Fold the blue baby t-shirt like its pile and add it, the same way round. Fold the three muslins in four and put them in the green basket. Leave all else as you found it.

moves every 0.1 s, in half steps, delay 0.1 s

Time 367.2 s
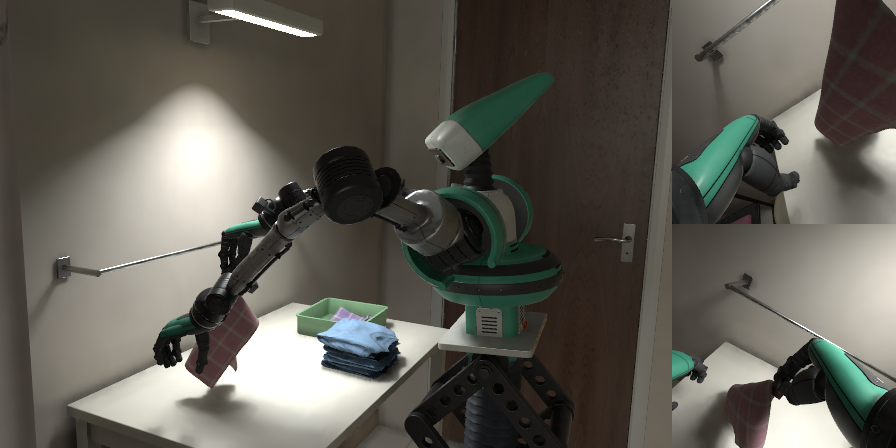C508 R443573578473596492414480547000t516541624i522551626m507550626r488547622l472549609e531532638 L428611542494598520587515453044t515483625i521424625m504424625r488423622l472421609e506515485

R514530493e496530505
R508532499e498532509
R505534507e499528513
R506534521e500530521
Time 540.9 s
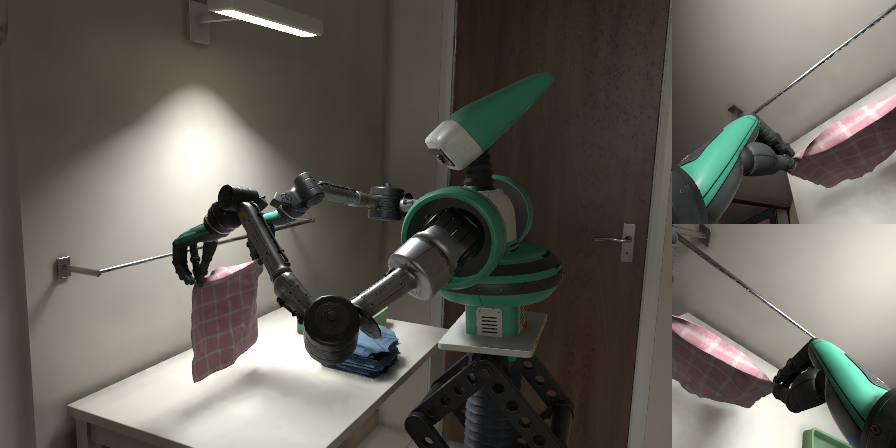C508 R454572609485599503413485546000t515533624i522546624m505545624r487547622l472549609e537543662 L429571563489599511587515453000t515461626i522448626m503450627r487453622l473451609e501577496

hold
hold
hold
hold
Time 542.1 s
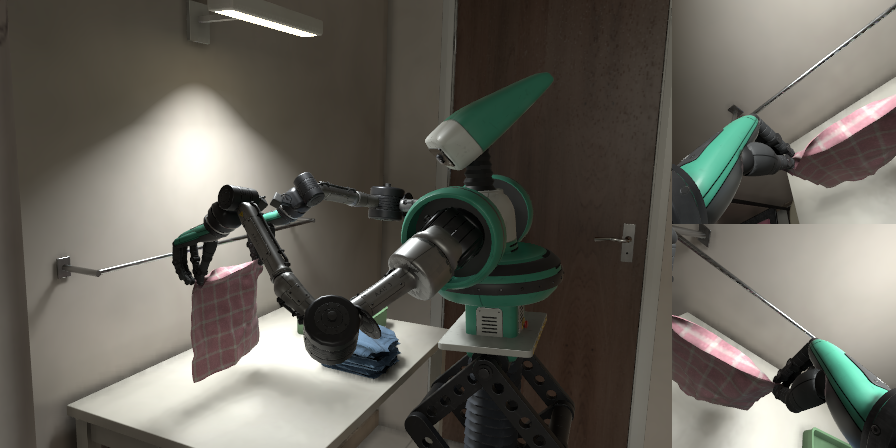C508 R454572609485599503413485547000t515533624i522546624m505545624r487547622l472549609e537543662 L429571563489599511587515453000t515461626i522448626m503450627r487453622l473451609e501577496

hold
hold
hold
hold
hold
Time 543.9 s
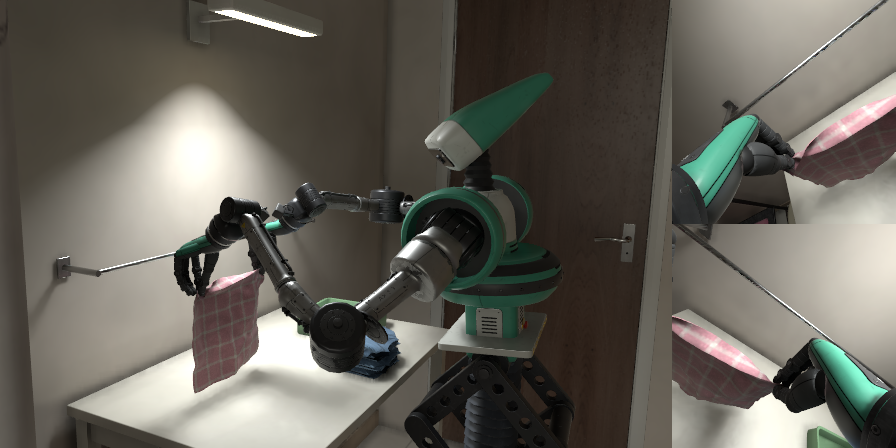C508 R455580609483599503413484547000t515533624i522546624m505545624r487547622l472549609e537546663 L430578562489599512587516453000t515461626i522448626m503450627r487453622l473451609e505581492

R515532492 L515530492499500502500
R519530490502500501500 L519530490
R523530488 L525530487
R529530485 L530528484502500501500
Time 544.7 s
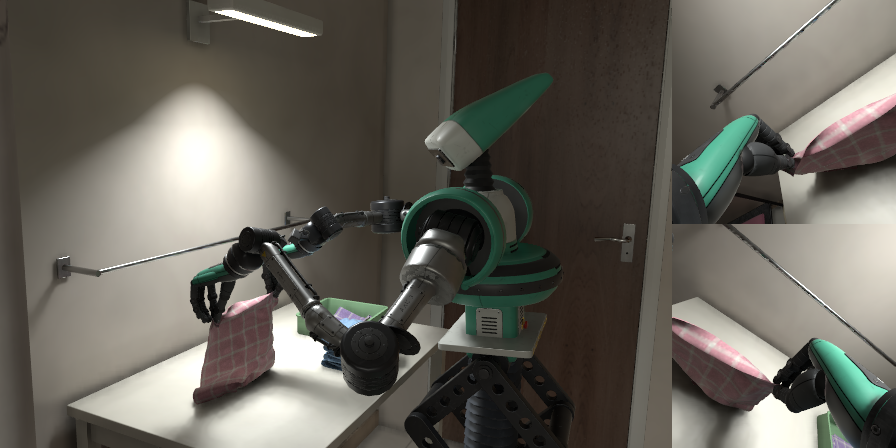C508 R466592603482598504413482546000t515533624i522546624m505545624r487547622l472549609e538553664 L441591556487598513587517453000t515461626i522448626m503450627r487453622l473451609e520586482

R540532479500500500500 L540530479500500500500
R540532479502500501500 L538532480502500501500
R538532480 L538534480
R536530481502500501500 L538532480
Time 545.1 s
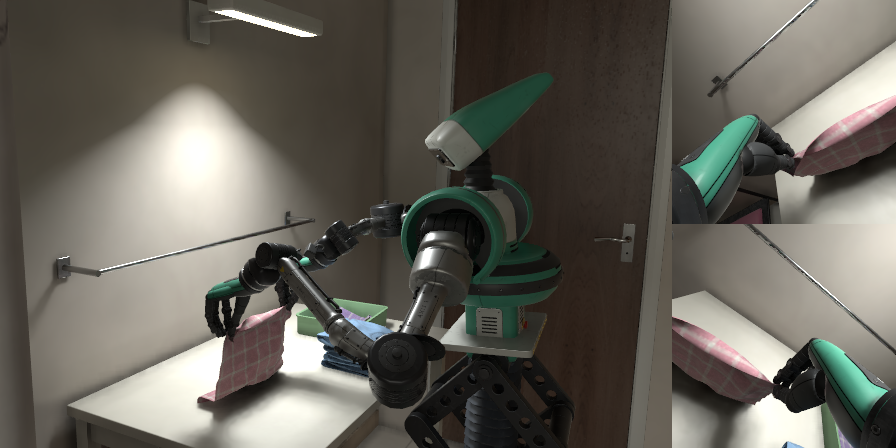C508 R473598599481598504413481546000t515533624i522546624m505545624r487547622l472549609e539555664 L448597553486598513587518454000t515461626i522448626m503450627r487453622l473451609e529589479

R537532482 L537532482499500502500
R536532481 L536530481
R536530481500500500500e498512490 L536530481
R534528482 L534528482
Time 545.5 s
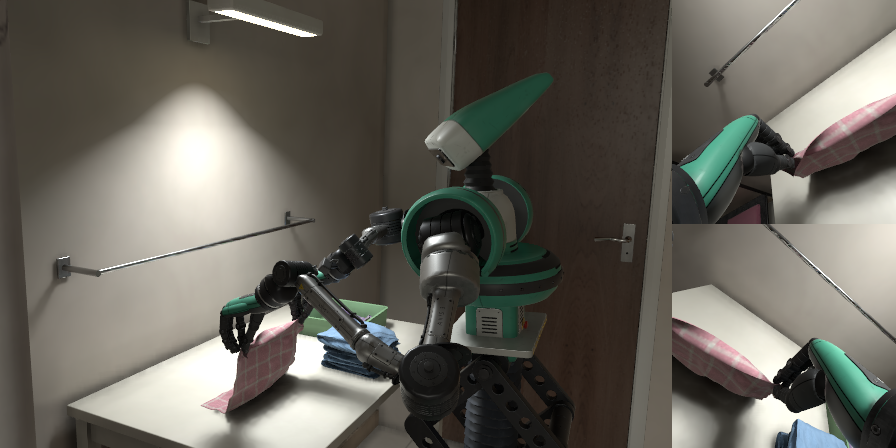C508 R481605595481598505413480546000t515533624i522546624m505545624r487547622l472549609e539560662 L456603548485598514586520454000t515461626i522448626m503450627r487453622l473451609e542592477

R533526484 L533528484500500500500
R529526485 L532526485
R529524485500500500500 L529526485
R527524487 L527522487
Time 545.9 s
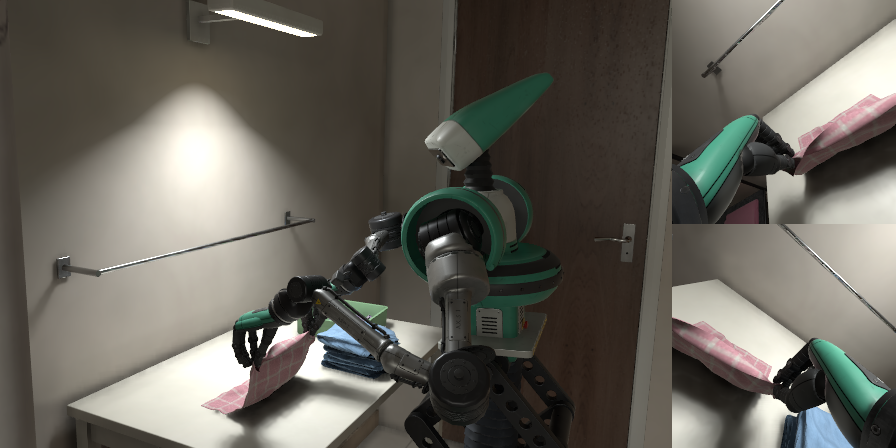C508 R488611591480598505414480546000t515533624i522546624m505545624r487547622l472549609e538563660 L463610544485598514586520454000t515461626i522448626m503450627r487453622l473451609e556594477

R525522487 L525520487
R522518487 L523518488
R520516489 L520518489
R518516492 L519516490
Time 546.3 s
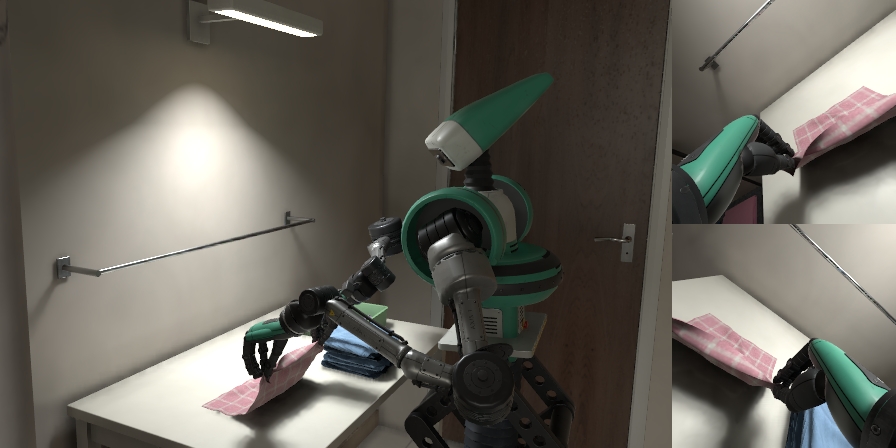C508 R493615588480598505414480546000t515533624i522546624m505545624r487547622l472549609e539566658 L468614542485598514586520454000t515461626i522448626m503450627r487453622l473451609e562594477

R515514492 L515512492
R510506495e497498495 L510508495
R504502498
hold
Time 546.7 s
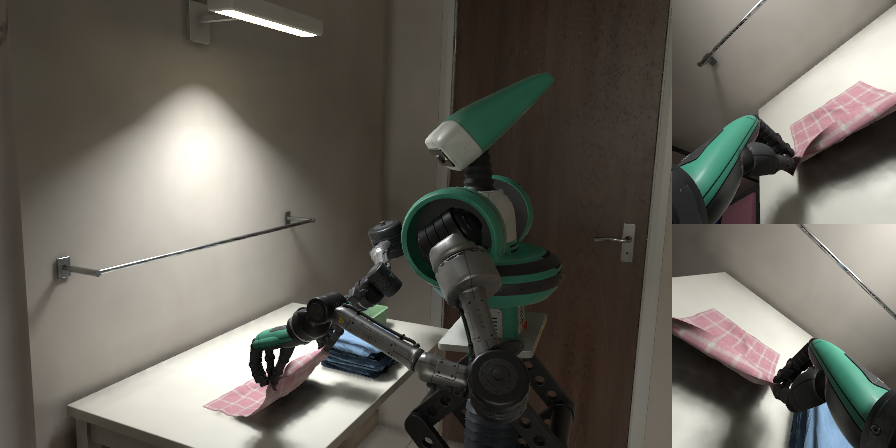C508 R496618587480598505414480546000t515533624i522546624m505545624r487547622l472549609e539567657 L471616540485598514586520454000t515461626i522448626m503450627r487453622l473451609e568594477

hold
hold
hold
R495500503 L495500503
R489502506 L488502508
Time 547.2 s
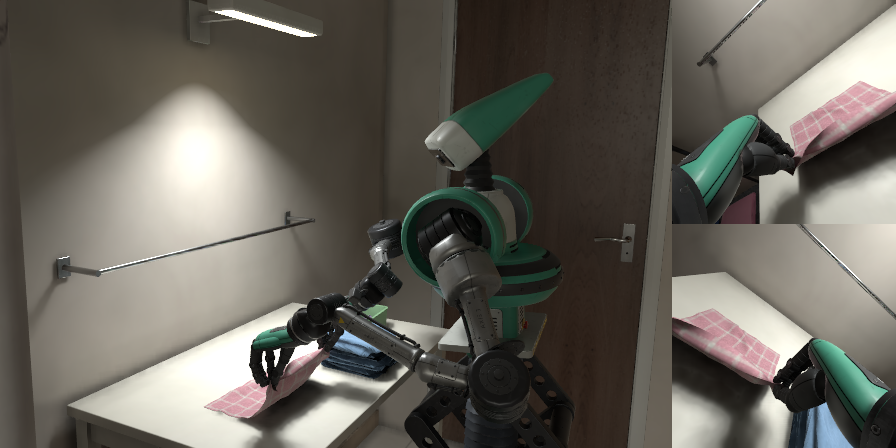C508 R496618587480598505414480546000t515533624i522546624m505545624r487547622l472549609e538567657 L471616540485598514586520454000t515461626i522448626m503450627r487453622l473451609e568594477

R484502510 L484502510
R482502511 L482502511
R480504511 L481504513
R478506513 L478506513
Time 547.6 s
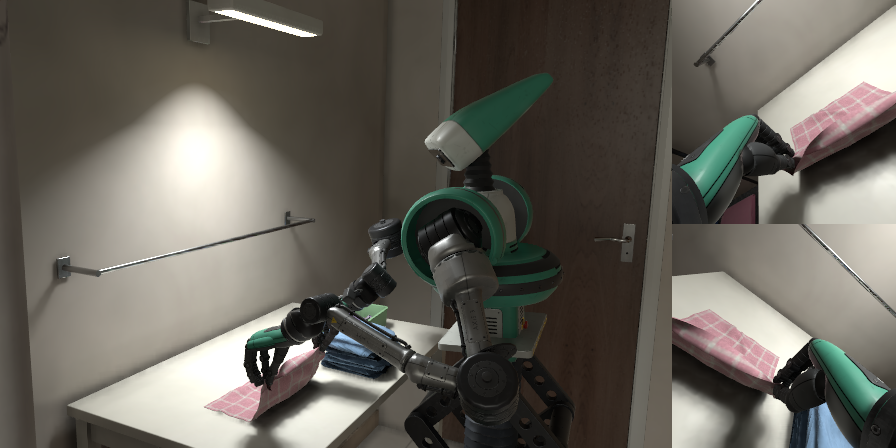C508 R492619589480598505414480546000t515533624i522546624m505545624r487547622l472549609e539567658 L467617543485598514586520454000t515461626i522448626m503450627r487453622l473451609e564595478

R476506516 L475508513
R474508515 L474508515
R473510516 L474510515
R473512516e500494506 L473512516
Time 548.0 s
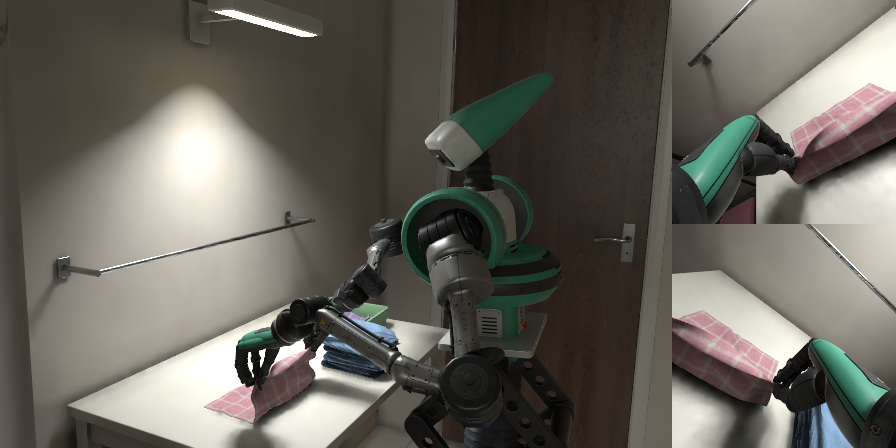C508 R487620592480598505414480546000t515533624i522546624m505545624r487547622l472549609e539567660 L462619545485598514586520454000t515461626i522448626m503450627r487453622l473451609e557596479

R473514516498500499500 L470514516498500499500
R470516516 L470514516
R470516516498500499500 L471516515500500497500
R471516515498500499500 L473518516500500497500
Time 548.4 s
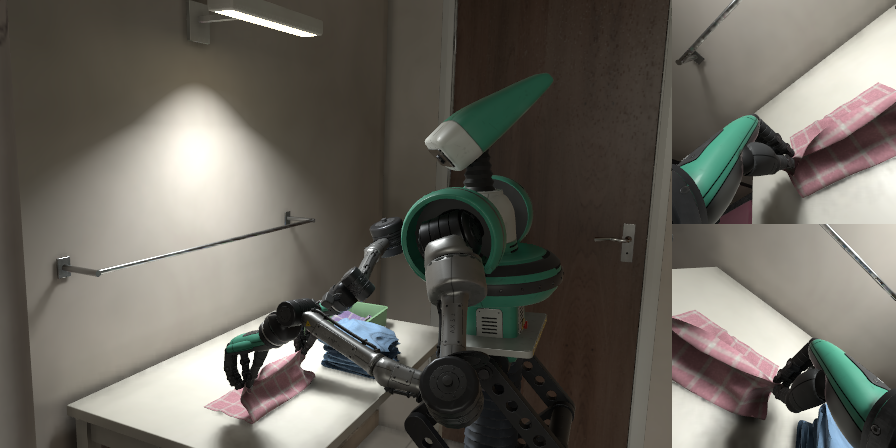C508 R481624595481598504413481546000t515533624i522546624m505545624r487547622l472549609e540566661 L456622549486598513587518454000t515461626i522448626m503450627r487453622l473451609e550598480

R473518516497500497500 L473518516
R473520516 L473518516498500499500
R474520515500500497500 L476520516
R475520513500500497500e500498497 L477520514498500499500
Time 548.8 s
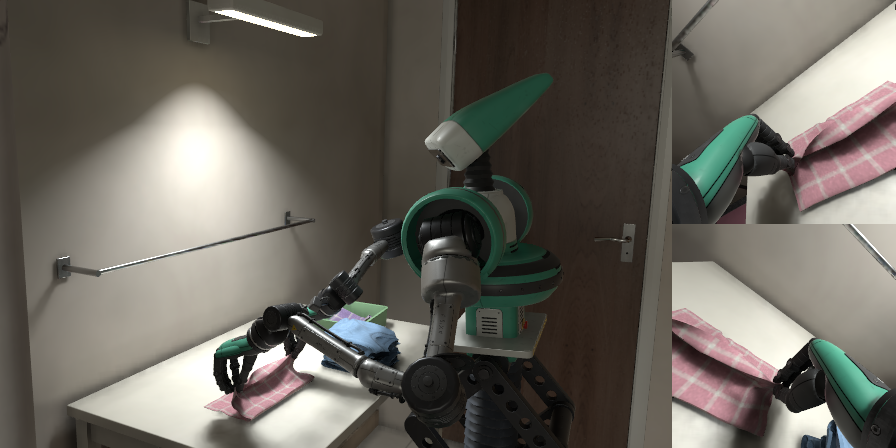C508 R475628599483599503413484547000t515533624i522546624m505545624r487547622l472549609e541568661 L449627552488599512587516453000t515461626i522448626m503450627r487453622l473451609e542599484

R478518513498500499500 L478520513498500499500
R478518513498500499500 L478520513498500499500
R481520513 L482520511500500497500
R484518510498500499500 L484518510500500497500
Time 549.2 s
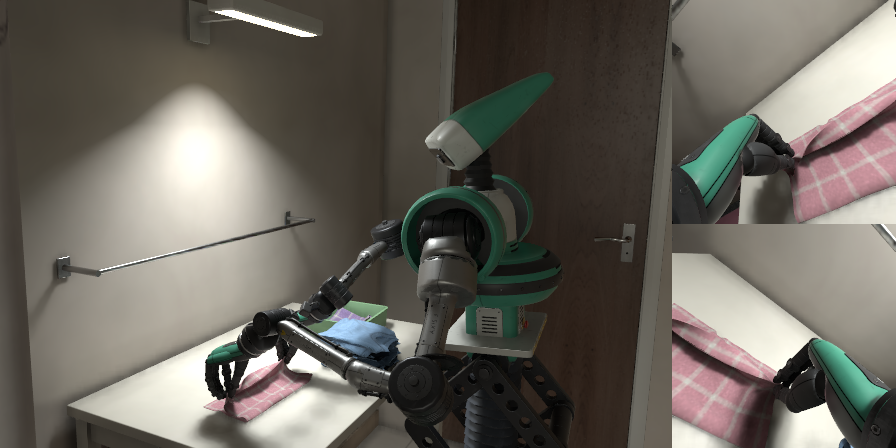C508 R471632601485599503413486547000t515533624i522546624m505545624r487547622l472549609e541568661 L446631555490599511587514453000t515461626i522448626m503450627r487453622l473451609e539600487

R485518508498500499500 L485518508
R486516507498500499500 L486516507498500499500
R490514505498500499500 L490514505
R492510503498500499500 L493512505
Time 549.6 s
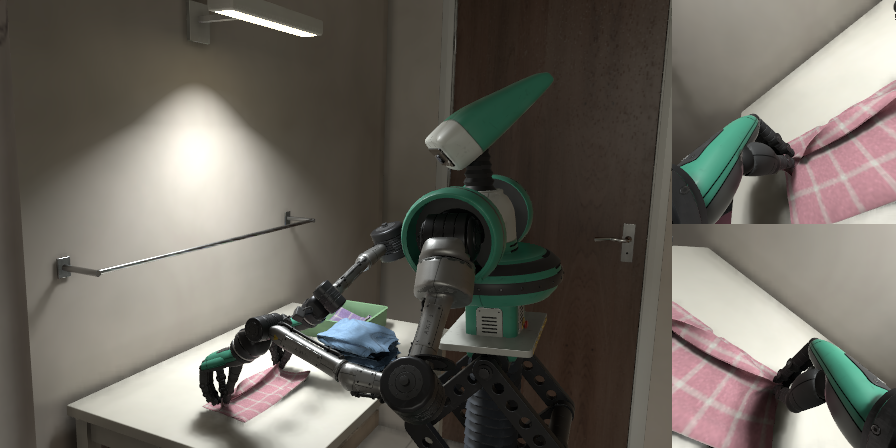C508 R468636603486599502413487547000t515533624i522546624m505545624r487547622l472549609e541569660 L442634557491599510587512453000t515461626i522448626m503450627r487453622l473451609e535601489

R495506503 L496508502
L497500500500500500500
L500498500
hold
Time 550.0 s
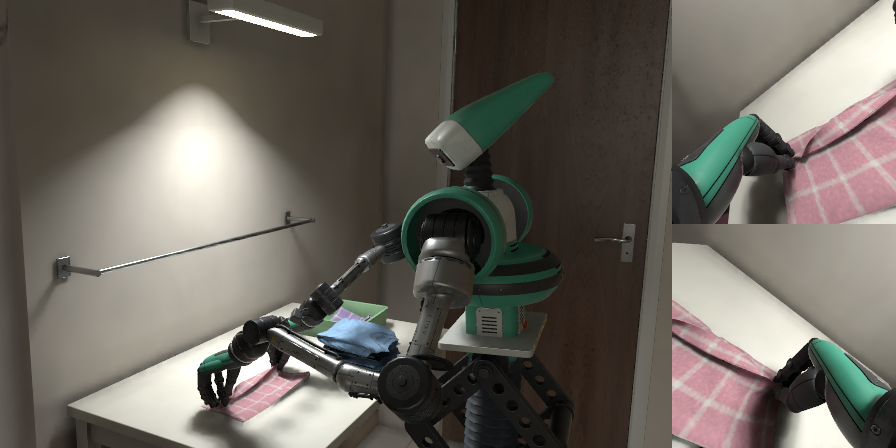C508 R467637603487599501413488547000t515533624i522546624m505545624r487547622l472549609e541570660 L442636557492599510587512453000t515461626i522448626m503450627r487453622l473451609e535601490

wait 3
R499500502i498494497r500501500 L499500502498500499500m501507496
R499502502498500499500t501506498i499502500m499505501r499508501l498506501 L497502500t501487496i498504498m500499498r499493501l498493501
R497502503t501494500i500517502m499519502r499520502l497517502 L496502502500500497500t500506499i499488502m500490499r499483501l498481502
R497502503500500497500t501484501i501527501m499528501r500529501l499525500 L497502500500500497500t500517498i500479500m501478500r500474501l500474500
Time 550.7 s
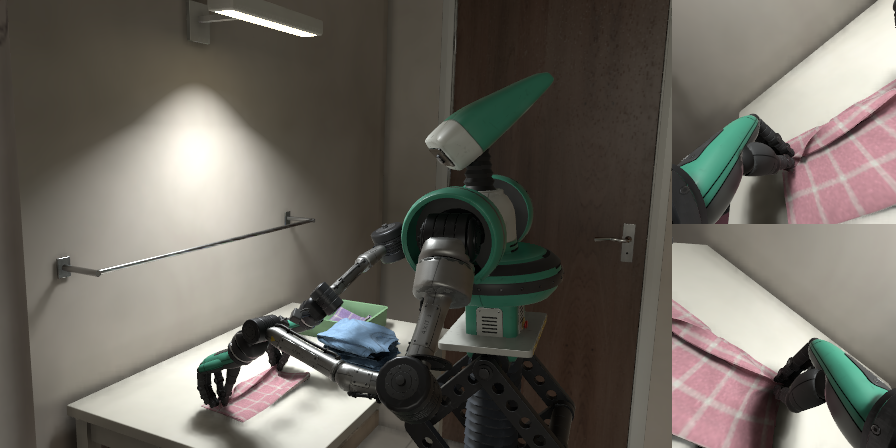C508 R467637603487599501412488547000t514534623i520548625m504547625r487549622l472551610e541570660 L441636557492599510587512453000t515461626i522448626m503449626r487452622l472449609e534601491

R497500503500500497500t500483501i500524500m500520500r500521500l501519499 L497500500t500522498i500475499m501476499r501482500l501480499
Ri500515499m500513499r501510498 L497500500i500483497m501484499r502491499
R499498502r501503498l502506499 L497498500t500508499i499493498r501494499l501495499
R497498503i500502500 Lt500502500m500499500
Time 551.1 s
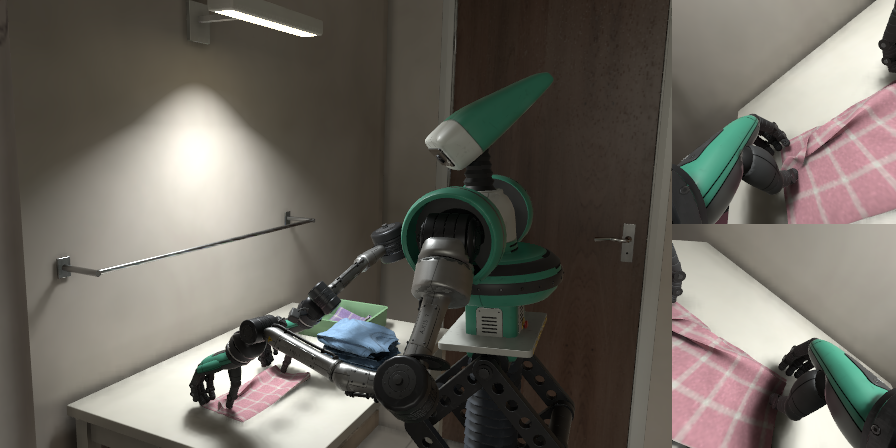C508 R466638604489599500412490547040t515519624i521574625m504573625r487576623l471575610e541570660 L441636557493599509588510453041t515481624i521425626m504425625r487428622l472424610e533601491

Rr500501500 L497496500
R499496504 L497494500
R499494502 L497494500
R499492502 L499494502
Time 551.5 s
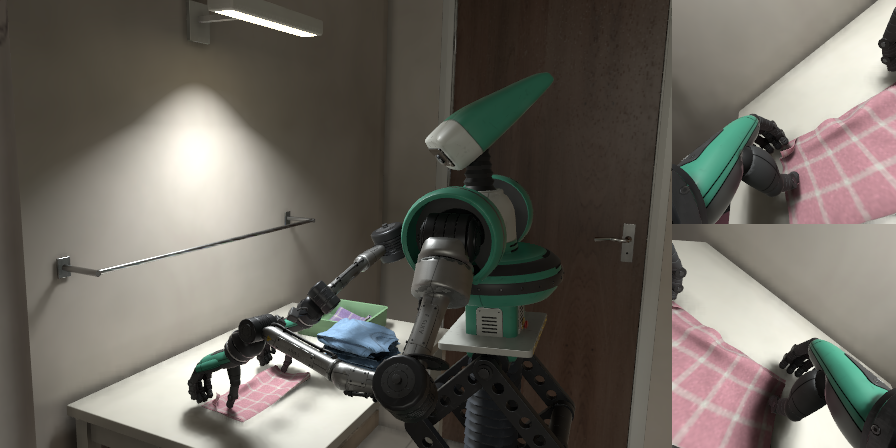C508 R466637604489599500412490547044t515517624i521576625m504576625r487577622l473578609e541570660 L440636557493599509588510453044t515483624i521424625m504424625r488424622l473421609e532601491

R500492500 L499492502i500500501
R499490502 L499490502
R499488502 L499488502
R500484500e495488503 L500484500
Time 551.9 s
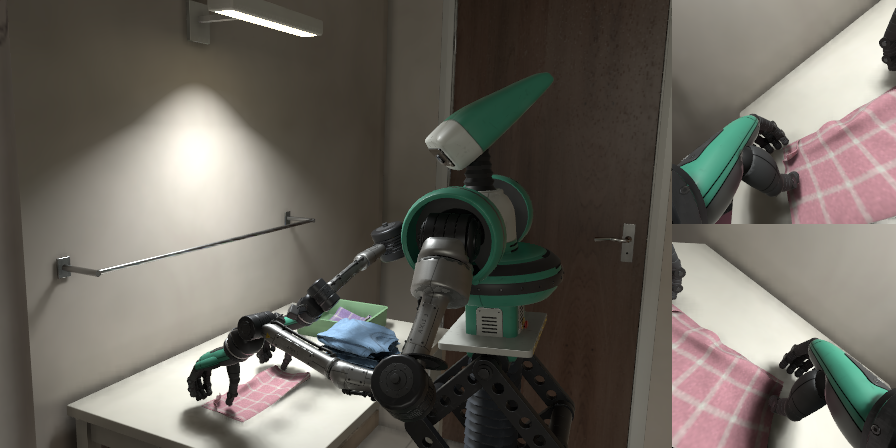C508 R465636605489599500412490547044t515517624i521576625m504576625r487577622l473578609e541569661 L440634557493599509588510453044t515483624i521424626m504424625r488423622l473421609e532601491

R500482500502500501500 L498482499
R500482500 L498480499500500503500
R498478499500500503500 L499478502
R500478500 L502480501
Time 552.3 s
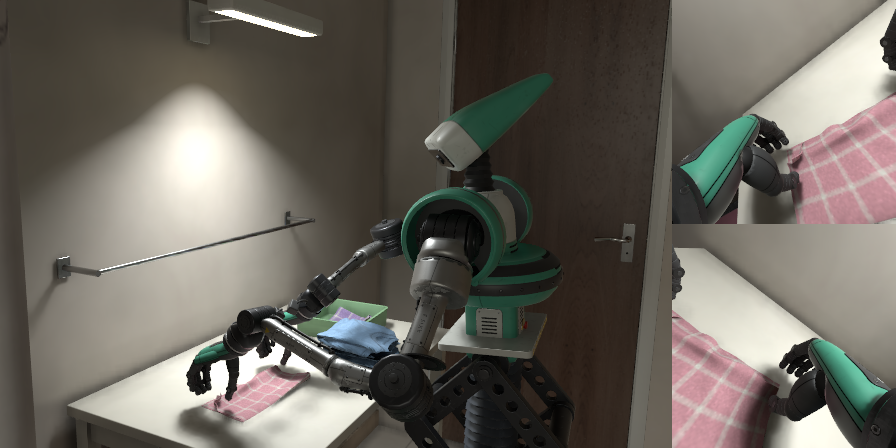C508 R465632605488599501412489547044t515517624i521576625m504576625r487577622l473578609e540567661 L439631557493599510587511453044t515483624i521424626m504424625r488423622l473421609e531601491

R500486500 L500486500
L500494500
R500500500
hold
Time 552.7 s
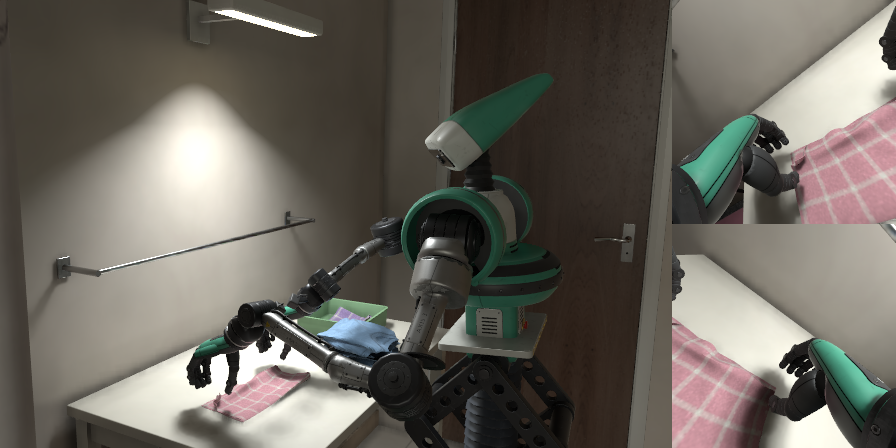C508 R465629605487599501413488547044t515517624i521576625m504576625r487577622l473578609e540566662 L439628557492599510587512453044t515483624i521424626m504424625r488423622l473421609e530600491

L500502500502500501500
R500498500500496500500 L498508499503500505500
R500498500500492500500 L498516496505500507500
R500496500500490500500 L498520496503500508500
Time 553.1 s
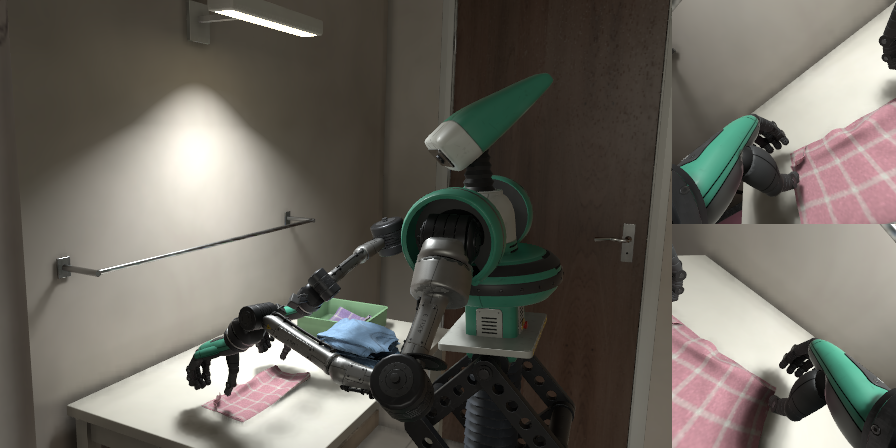C508 R465629605487599501411488544044t515517624i521576625m504576625r487577622l473578609e541566663 L439630557489599512587515453044t515483624i521424626m504424625r488423622l473421609e532601490

R498496499501488498500 L497520497503500508500
R500496497501486498500 L494516500503500505500
R500496497500486500500 L493516502
R498496499500484500500 L490514505502500501500
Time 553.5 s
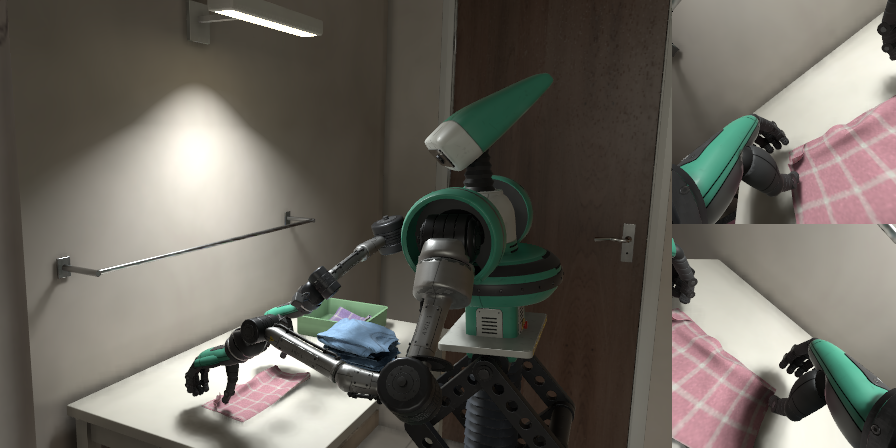C508 R465629604488599500407488536044t515517624i521576625m504576625r487577622l473578609e541565665 L438633557486598514586519453044t515483624i521424626m504424625r488423622l473421609e534602491

R497496500500482500500 L488514505
R498496499501482498500e504488511 L486508507
R500494497501480498500 L483504507
R498494499500480500500 L481500510
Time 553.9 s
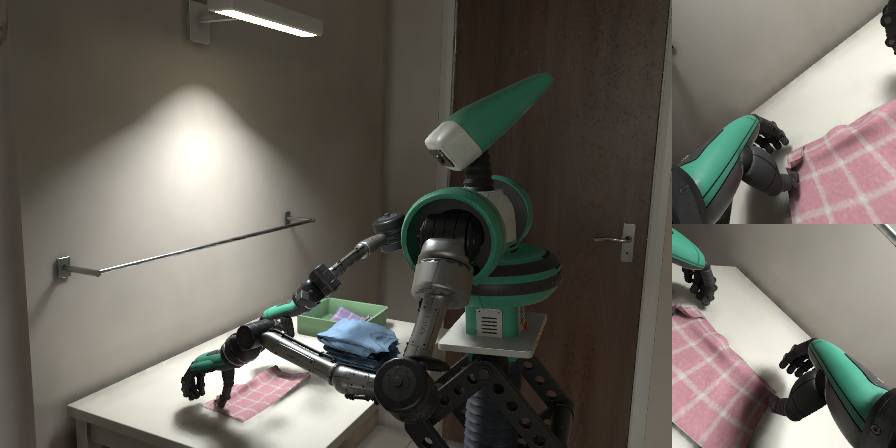C508 R464628604488599499403489523044t515517624i521576625m504576625r487577622l473578609e542563667 L435635559485598514586520454044t515483624i521424626m504424625r488423622l473421609e532602493

R498494499498480499500 L479502508
R497494497500480497500 L478498510
R497494497501480498500 L480498511
R498494499500480500500e504486511 L480500511
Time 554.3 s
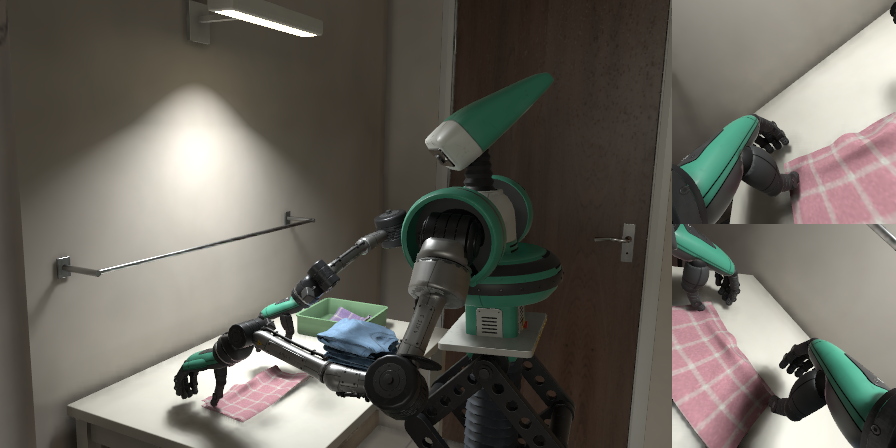C508 R464627603490599498401490510044t515517624i521576625m504576625r487577622l473578609e543562669 L431635560485598514586520454044t515483624i521424626m504424625r488423622l473421609e529603495

R498494499500480500500 L480498511
R498494499500480497500 L481498510
R498496499500482497500 L485498508
R498496499500482500500 L488498508
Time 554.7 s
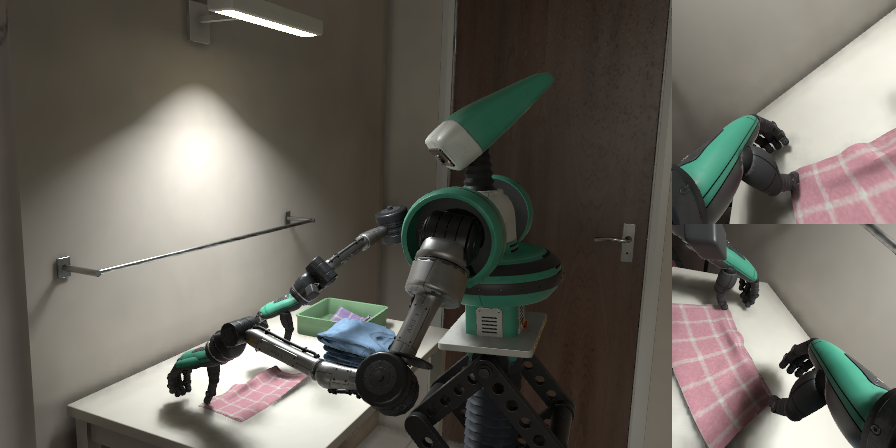C508 R464626603491600496401491495044t515517624i521576625m504576625r487577622l473578609e544559671 L426635563485598514586520454044t515483624i521424626m504424625r488423622l473421609e525602499

R498496499500484500500 L492496506499502502500
R498496499500486500500 L495488506500506500500
R498494499500488500500 L495480506500510500500
R500496497500488500500 L496474507500512500500
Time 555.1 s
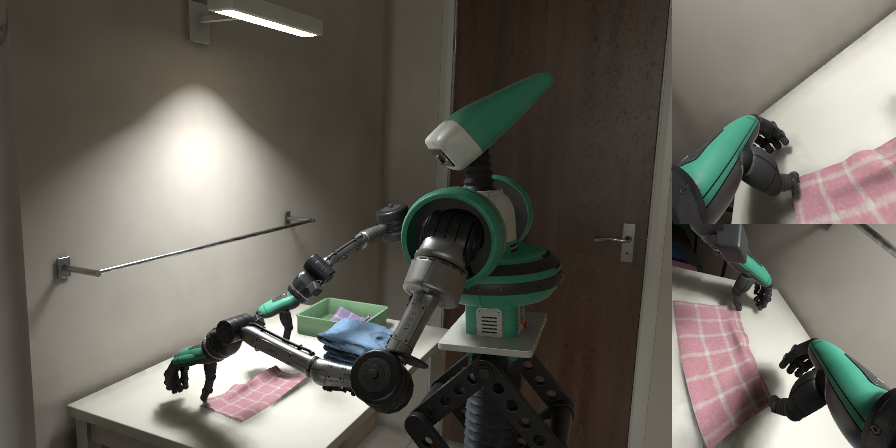C508 R463625603492600496402491485044t515517624i521576625m504576625r487577622l473578609e544558672 L425634564486598514585520451044t515483624i521424626m504424625r488423622l473421609e523602500

R500498497500490500500 L499472507500512500500
R500498500 L500480506500508500500
hold
hold
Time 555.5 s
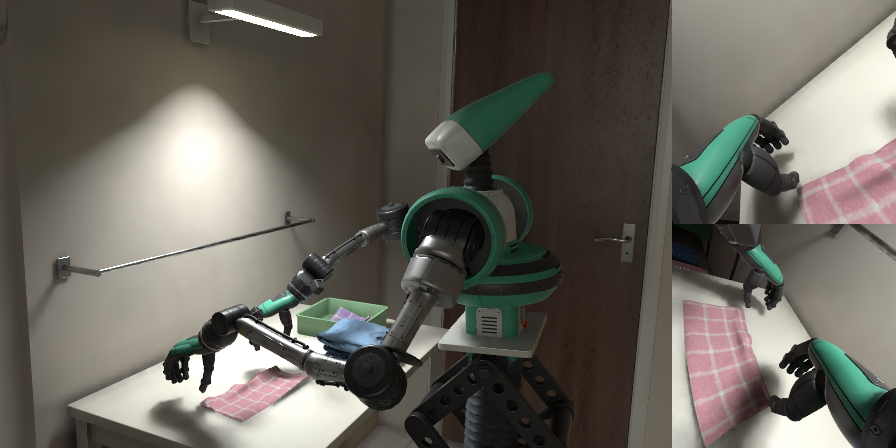C508 R463625603492600495403491480044t515517624i521576625m504576625r487577622l473578609e545557673 L425629565486598515581520445044t515483624i521424626m504424625r488423622l473421609e520600499

R500500500
L501500498500502500500
R500500500500498497500 L504498498500504500500
R500500500500496497500 L507494495500508500500
R498498499501494498500 L508492494501510498500
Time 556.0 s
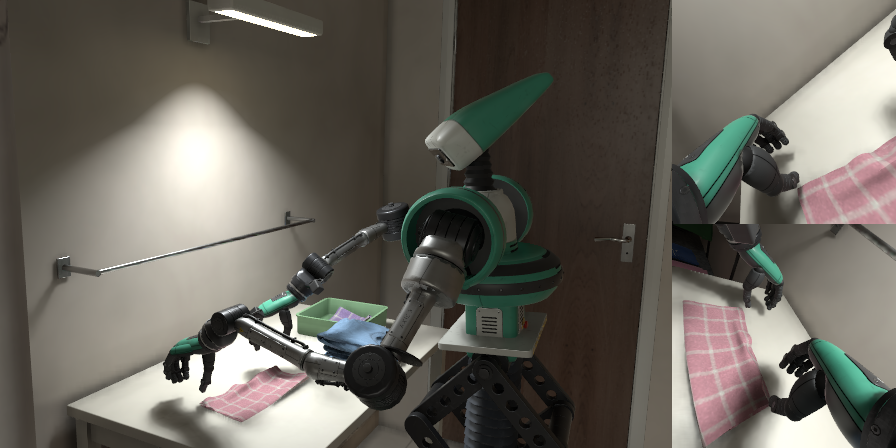C508 R463625603493600495403492479044t515517624i521576625m504576625r487577622l473578609e544557673 L425629565487598515580520444044t515483624i521424626m504424625r488423622l473421609e520599498

R500498497500494500500 L509492492500512500500
R500498497500494500500 L511494494500512500500
R500500500500494500500 L512492492500514500500
R498500499501492498500 L512492492498514499500
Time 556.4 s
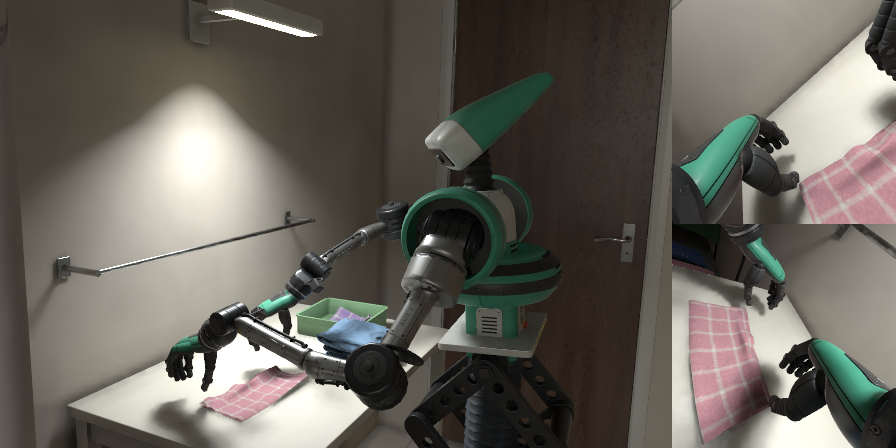C508 R463625602494600495404493474044t515517624i521576625m504576625r487577622l473578609e544556673 L427628564488598516575520437044t515483624i521424626m504424625r488423622l473421609e521597494

R498500499501492498500 L514492493498516499500
R498498496501492498500 L517492493498518499500
R500498497500492500500e496488499 L516492490498518499500
R500500497500490500500e497488500 L516492490499518502500
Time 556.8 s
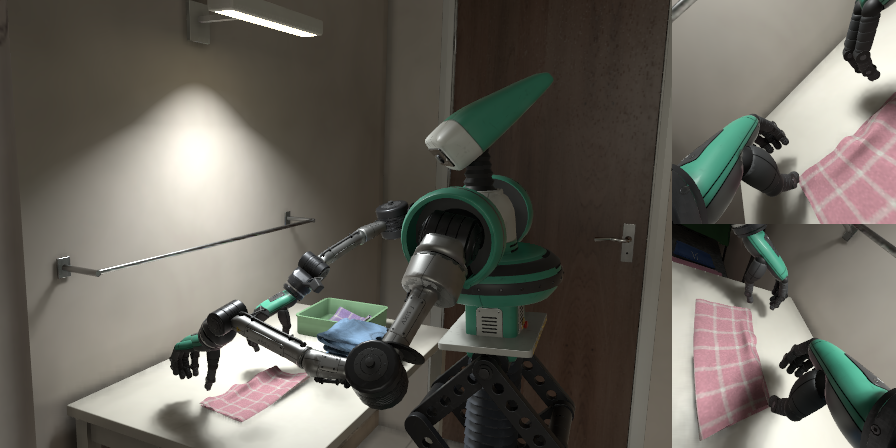C508 R463625602495600496405494470044t515517624i521576625m504576625r487577622l473578609e544555672 L430626562490598516568519429044t515483624i521424626m504424625r488423622l473421609e520595492

R500500497501490498500e497494497 L516494490499520502500
R497498497501490498500 L518492492497522500500
R497498497501488498500 L521494492497522500500
R498500496501488498500 L521494492497524500500
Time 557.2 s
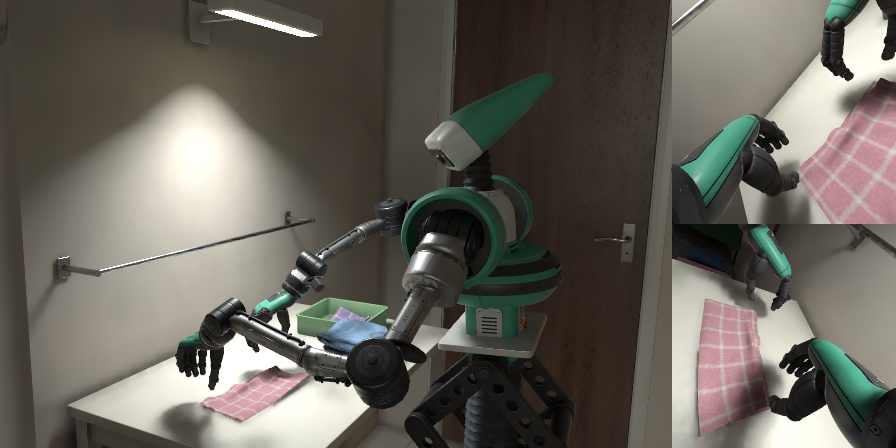C508 R462625601496600496407494463044t515517624i521576625m504576625r487577622l473578609e543554672 L433625560491598516557518420044t515483624i521424626m504424625r488423622l473421609e521593489

R497500495500488500500 L521496492497524500500
R497500495500488500500 L521496492497526500500
R498500493501486498500 L524498491497526500500
R500500494501484498500 L525496490497528503500
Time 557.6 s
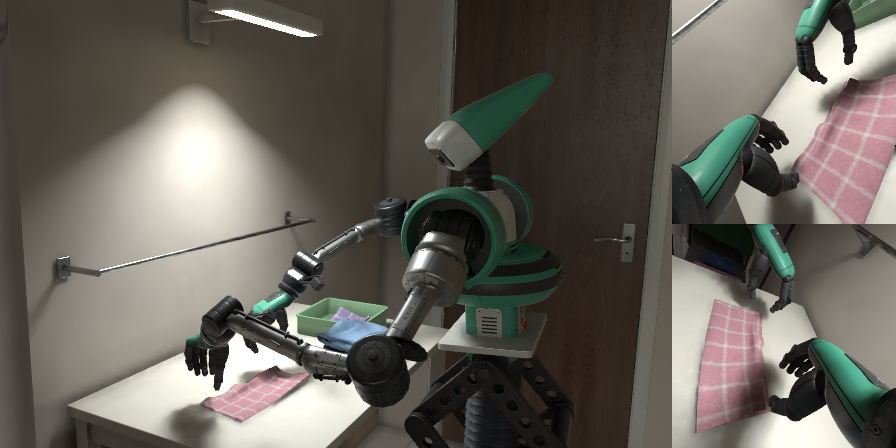C508 R462625600497600496411495455044t515517624i521576625m504576625r487577622l473578609e542553671 L438624558493599515542516411044t515483624i521424626m504424625r488423622l473421609e521591487

R497500495501484498500 L526498488497532503500
R498500493501484498500 L529500488498534506500
R497500492503484500500 L532502491498536506500
R497500492502484501500e495498490 L533502492498536509500
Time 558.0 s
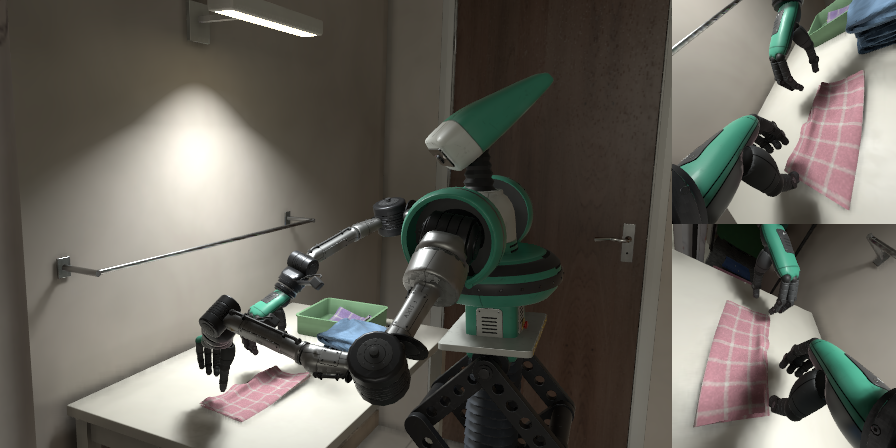C508 R461625599498600497417497445044t515517624i521576625m504576625r487577622l473578609e541553669 L443624556493599515521516403044t515483624i521424626m504424625r488423622l473421609e521590485

R497500492500482500500e494500489 L533500492499538510500
R497500492500482500500 L533500492499538510500
R496502489501482498500 L533502492498536509500
R495500488500482500500 L529502494496532510500
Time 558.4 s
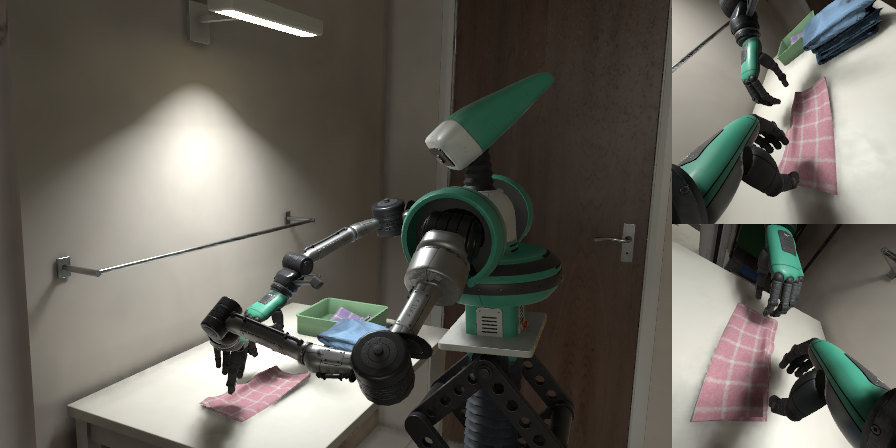C508 R461625597499600497425497434044t515517624i521576625m504576625r487577622l473578609e540554667 L450624554490598516493515401044t515483624i521424626m504424625r488423622l473421609e522589483

R495502488500482500500 L527504497498530509500
R496502489500484500500 L525502498498526506500
R496502489502486501500 L521502500498522506500
R495504488502486501500 L519504503495520506500
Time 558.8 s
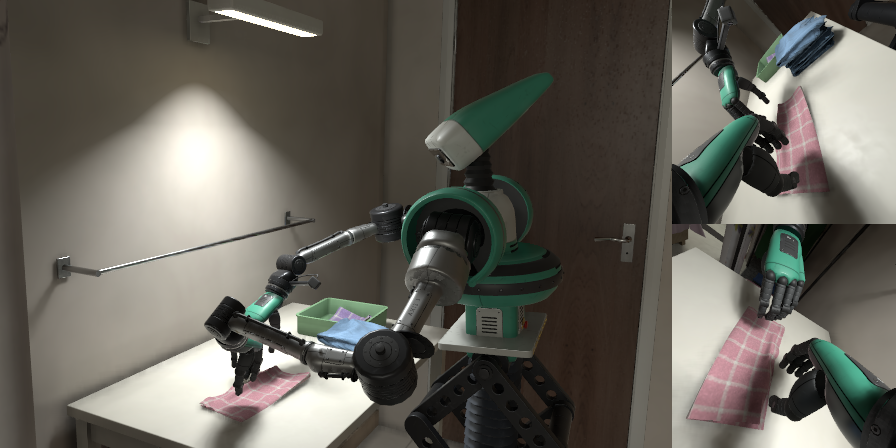C508 R460626595499600498434498425044t515517624i521576625m504576625r487577622l473578609e539557664 L456625553487598517471512405044t515483624i521424626m504424625r488423622l473421609e523588481

R493506486500484500500 L520504507496518505500
R493506483500484500500 L521504510496516505500
R493506483500486500500 L519506511496514505500
R495506482500488500500 L517506514496512505500
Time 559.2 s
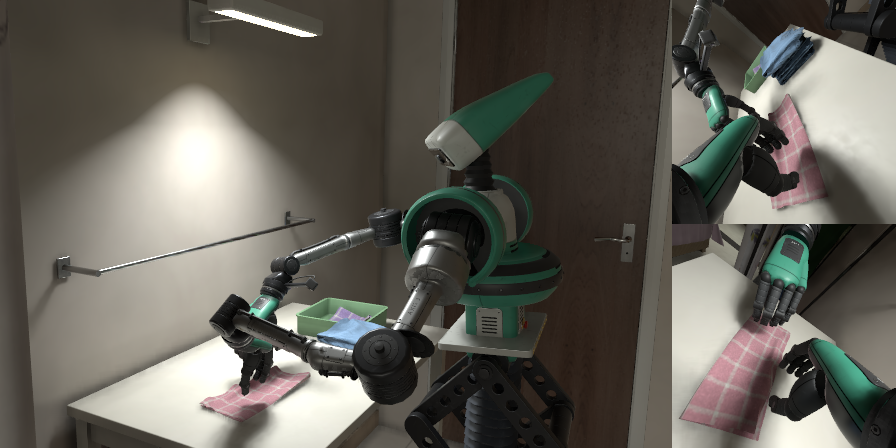C508 R458627592499600498442498418044t515517624i521576625m504576625r487577622l473578609e538560660 L460626555485598516458508410044t515483624i521424626m504424625r488423622l473421609e523587481

R495506485500490500500 L515506516497510503500
R493508483500492500500 L517506517499508502500
R492508485502494501500 L514506517499506502500
R493506483 L511506515
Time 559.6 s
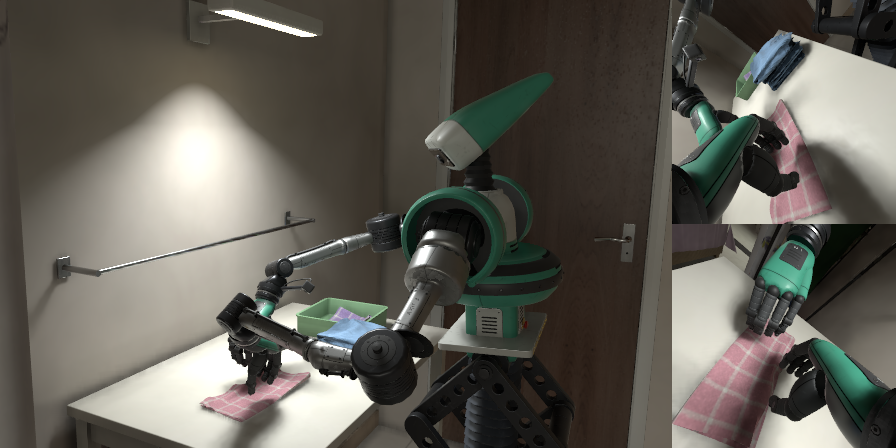C508 R457629588499600498449498414044t515517624i521576625m504576625r487577622l473578609e536563653 L464628558483597515450505413044t515483624i521424626m504424625r488423622l473421609e523588482

R495506485 L510506516
R496506486 L510504516
R496506486e500514484 L510504516
R495506485 L508506515
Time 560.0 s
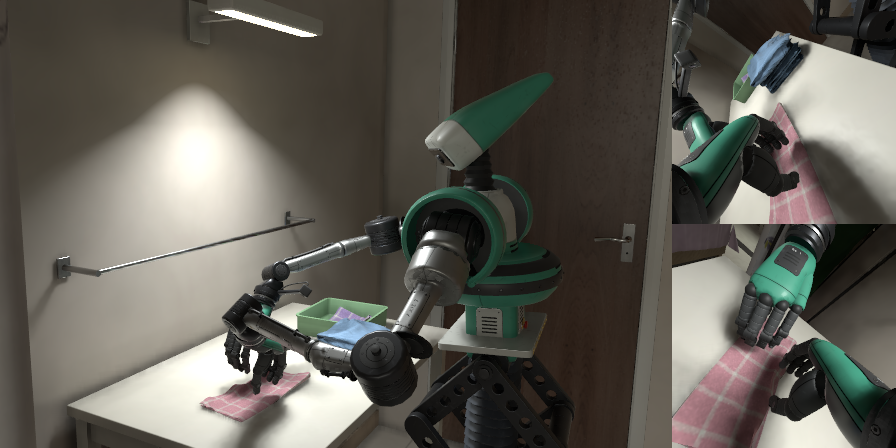C508 R455630585499600498450498413044t515517624i521576625m504576625r487577622l473578609e535563650 L466629561483597515450504414044t515483624i521424626m504424625r488423622l473421609e523589483

R495506488 L508506515
R495506488 L507504514
R496506489499500502500 L507504514
R498504487 L507504514
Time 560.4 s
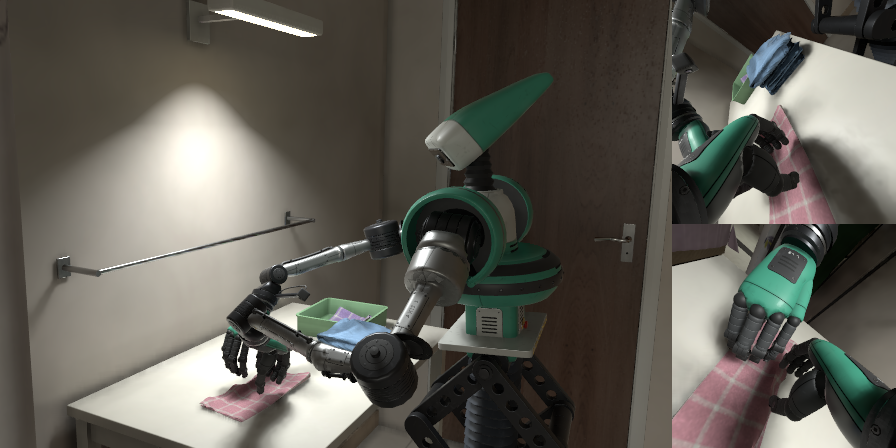C508 R454631582499600498450498413044t515517624i521576625m504576625r487577622l473578609e535566647 L467630564483597515450504414044t515483624i521424626m504424625r488423622l473421609e523590484

R496504489 L507502514
R496504489 L505502512
R496504489 L506504511
R496504489 L506504511
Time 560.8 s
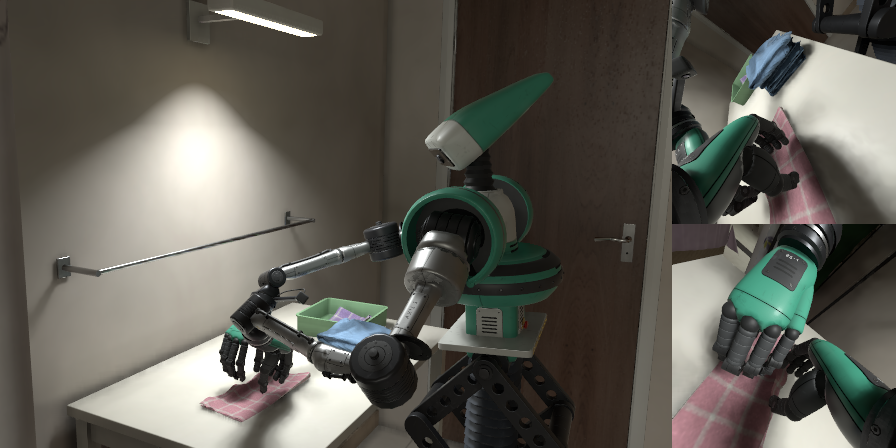C508 R454632580499600498450497413044t515517624i521576625m504576625r487577622l473578609e534566644 L468631567483597515450504414044t515483624i521424626m504424625r488423622l473421609e523591485

R498504493 L505502510
R498502496
L502500501
hold
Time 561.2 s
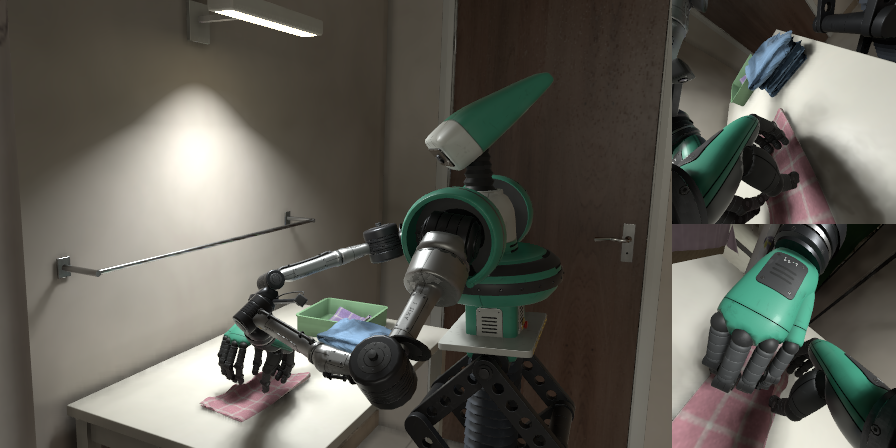C508 R453633578499600498450497413044t515517624i521576625m504576625r487577622l473578609e534567642 L469631569483597515450504414044t515483624i521424626m504424625r488423622l473421609e522592486

hold
R502502501t500498500i500502500m500502500r500502500l500502500 L500502500t500502500i500498500m500498500r500498500l500498500
R502506501 L500506500
R501510498l500502500 L500510500
R501510498 L503512500
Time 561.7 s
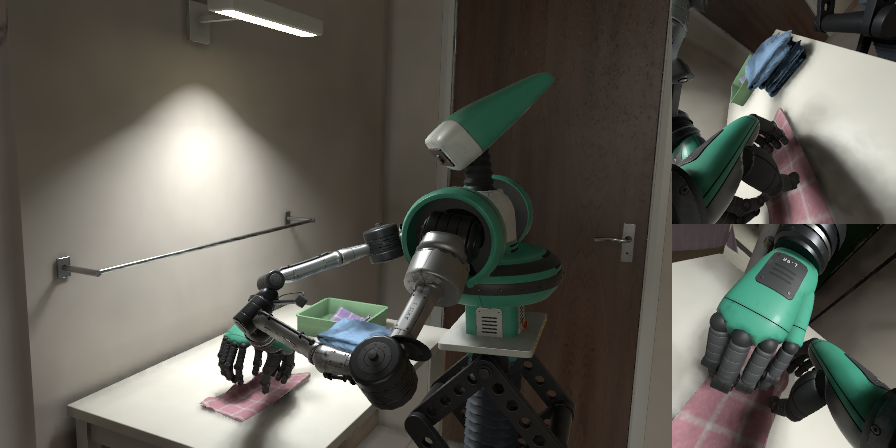C508 R453634578498600498450497413047t515516624i521578625m504577625r487578622l473580609e534567641 L469632569483597515450504414047t515484624i521423626m504422625r488422622l473420609e523592486

R501512498 L503512500
R503514500 L500512500
R503514500 L500512500
R503514500 L500514500499500502500
